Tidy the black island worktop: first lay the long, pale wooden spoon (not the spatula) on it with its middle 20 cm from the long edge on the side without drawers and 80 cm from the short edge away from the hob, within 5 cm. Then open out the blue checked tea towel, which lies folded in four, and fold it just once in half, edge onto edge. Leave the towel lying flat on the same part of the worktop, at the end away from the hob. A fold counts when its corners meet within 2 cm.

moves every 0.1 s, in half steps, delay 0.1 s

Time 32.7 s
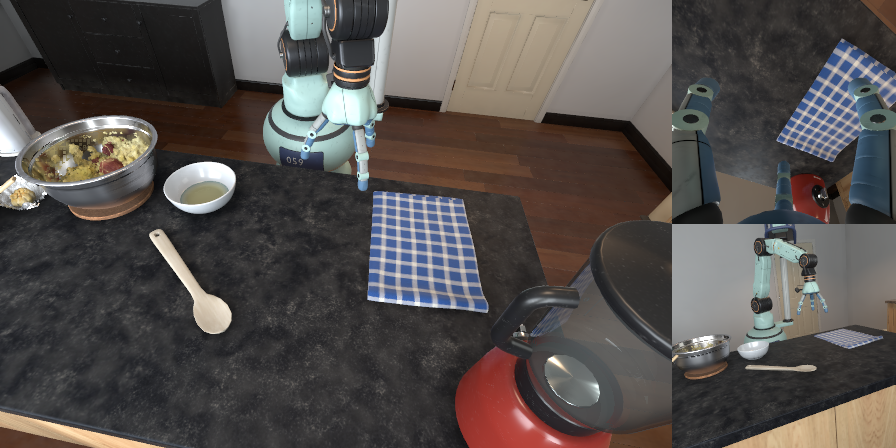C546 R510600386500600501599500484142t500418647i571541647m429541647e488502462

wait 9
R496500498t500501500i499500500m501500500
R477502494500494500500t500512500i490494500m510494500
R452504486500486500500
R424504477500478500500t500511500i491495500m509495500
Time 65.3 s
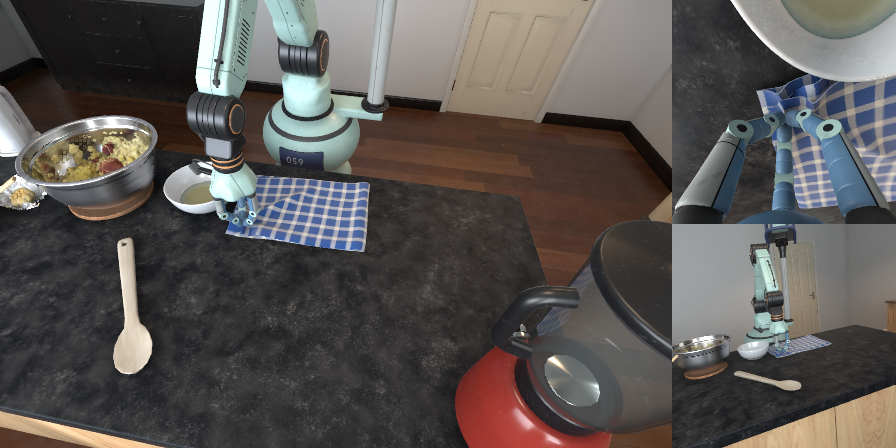C546 R454638381500600500578500562000t500493648i508505647m493505648e470515441

R514426500500508500500
R510452500
R504484499
hold
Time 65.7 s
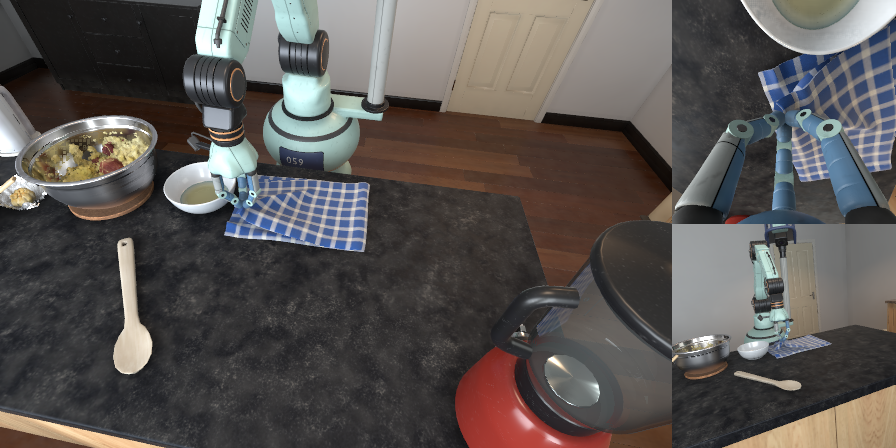C546 R457624382500600500581500559000t500493648i508505647m493505648e473509449

hold
hold
hold
hold
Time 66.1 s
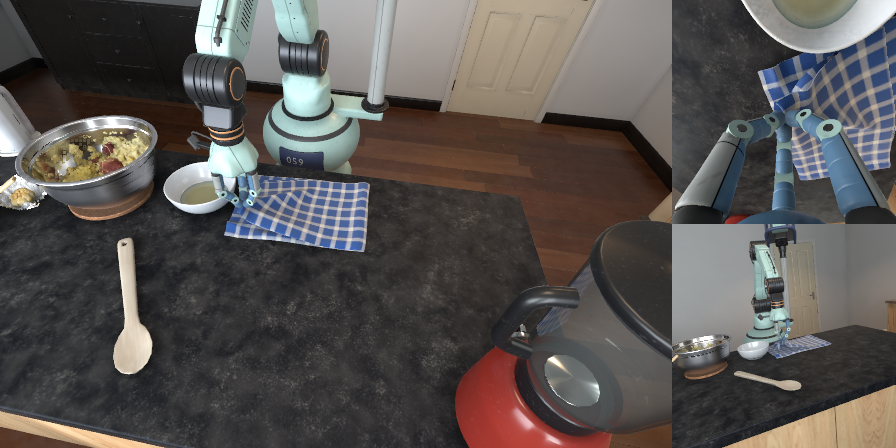C546 R457624381500600500581500559000t500493648i508505647m493505648e473509449

R513466498500508500500
R532430498500516500500
R544420497500522500500m534480470
R549426498500526500500
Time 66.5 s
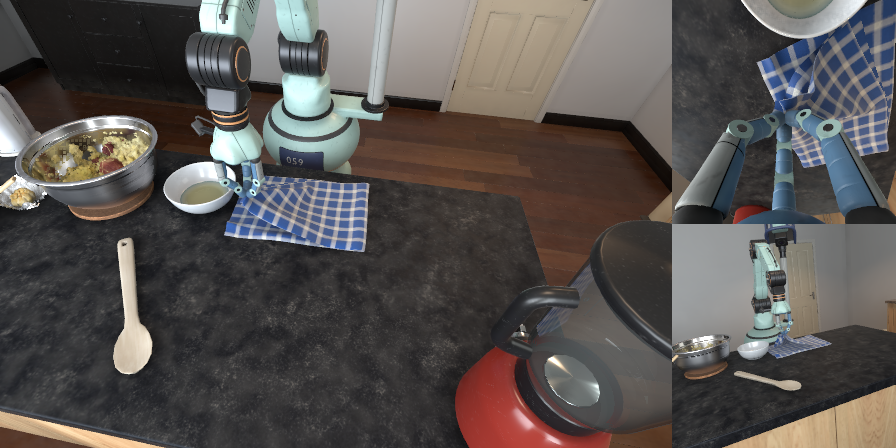C546 R461615381500600500585500552000t500493648i508505647m493504648e475507452

R554428495500528500500
R559432494502528499500t500528481
R564440495502530499500
R569448495499530498500i469481472
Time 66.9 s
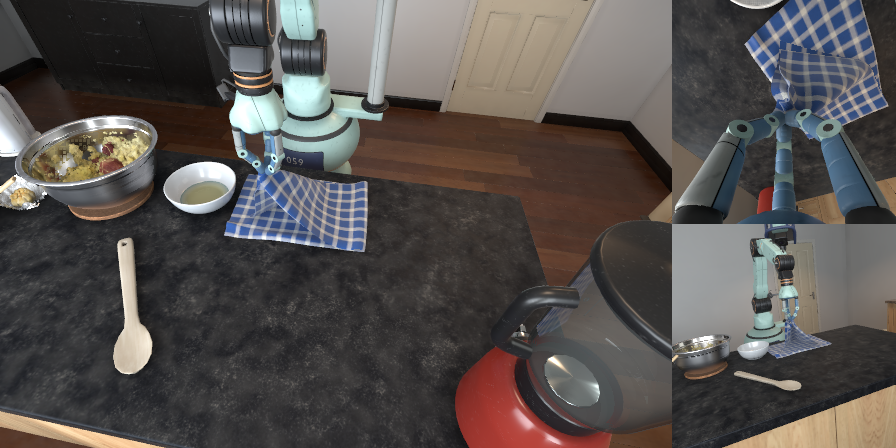C546 R476598380499600500596501529000t500494648i508505647m493504648e480503460

R573452494499528498500
R578456493502526499500
R582464493502524499500
R584470492501522497500
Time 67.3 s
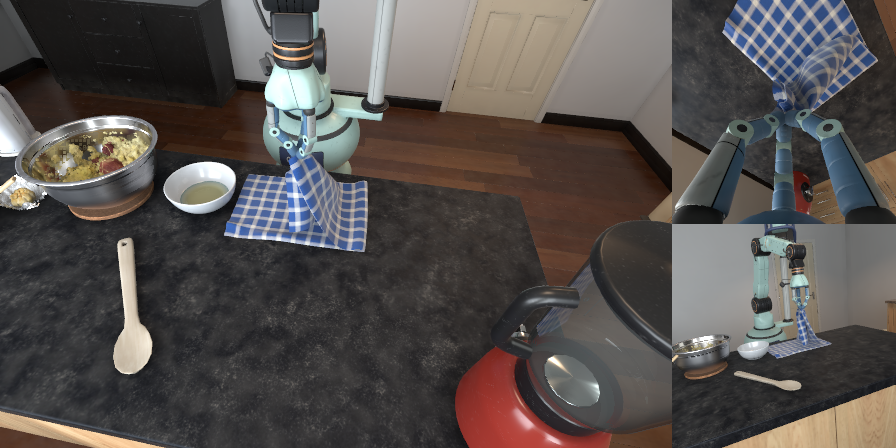C546 R493588378499600500600501510000t500494648i508505647m493504648e484502461

R585476493501520497500
R585482493499520498500
R589488493499522498500
R589492493501520497500
